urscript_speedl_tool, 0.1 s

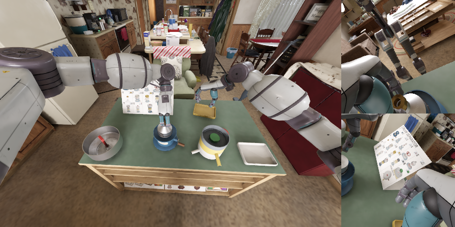R 210 448 549, -1 100 0, -77 -1 64, 62, tips 21 17 153, 29 99 154, 6 99 154. L -36 480 422, 0 100 0, -12 0 99, 26, tips 20 -31 153, 31 -78 154, 6 -77 154. Base. Head 0 45. Camera 1460, 0 71 71, 100 0 0

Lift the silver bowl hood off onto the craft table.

speedl(in_tool([0.000, 0.000, 0.000, 0.00, 0.00, 0.00]), a=5) # right
rq_move(123) # right
set_thumb([0.000, 0.000, 0.000]) # right
set_index([0.000, 0.000, 0.000]) # right
set_middle([0.000, 0.000, 0.000]) # right
speedl(in_tool([0.003, -0.006, 0.004, -0.01, 0.03, -0.71]), a=5) # left
rq_move(232) # left
set_thumb([-0.003, 0.018, 0.005]) # left
set_index([0.000, 0.000, 0.000]) # left
set_middle([0.000, 0.000, 0.000]) # left
set_base([0.000, 0.000, 0.00])
set_head([0.00, 0.00])
